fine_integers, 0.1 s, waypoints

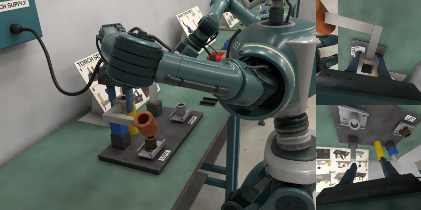R 379 -73 1085, 58 28 -77, -43 90 0, 69. L 412 231 1081, 0 0 -100, 100 -3 0, 45. Base. Camera -48 914 1460, 41 -81 -42, -91 -42 -7
37913,-7348,108498,-5371,23934,2003,6950,41229,23127,108095,22538,21868,-2,4483,0,0,0

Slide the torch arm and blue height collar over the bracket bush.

37909,-7277,108556,-5369,23925,1989,6950,41112,24999,108175,22463,21912,26,3496,6,20,2
